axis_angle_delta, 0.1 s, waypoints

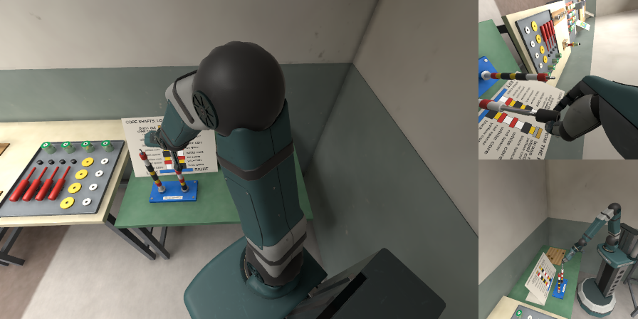R 578 35 1081, 47 -45 -76, 69 73 0, 8, tips 15 31 124, 15 65 125, 6 44 65. Base. Head -36 52. Camera 1 129 1645, 50 -36 -78, -58 -81 0

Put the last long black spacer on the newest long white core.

position: 0.0 0.0 -0.7; rotation: 0.46 -0.34 -0.82 0.5; gripper: 0.0; thumb: 0.0 0.6 -0.1; index: 0.1 -0.5 -0.1; middle: 0.0 0.0 0.0
base: 0.0 0.0 0.0
head: 0.4 0.0
